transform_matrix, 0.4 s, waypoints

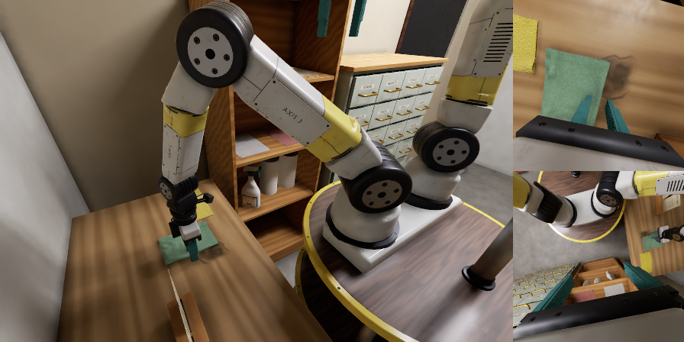R 355 30 1359, 0 0 -100, 0 100 0, 110. L 359 508 766, 0 0 -100, -100 0 0, 32. Camera -147 581 1363, 73 -44 -53, -51 -86 1
right matrix: -1.000 0.000 0.001 0.355 0.000 1.000 0.000 0.030 -0.001 0.000 -1.000 1.359; gripper: 0.110
left matrix: 0.003 -1.000 0.003 0.359 -1.000 -0.003 0.002 0.508 -0.002 -0.003 -1.000 0.766; gripper: 0.032

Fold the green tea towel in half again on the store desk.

right matrix: -1.000 0.000 0.002 0.355 0.000 1.000 0.001 0.030 -0.002 0.001 -1.000 1.359
left matrix: 0.004 -1.000 0.004 0.359 -1.000 -0.004 0.003 0.508 -0.003 -0.004 -1.000 0.763
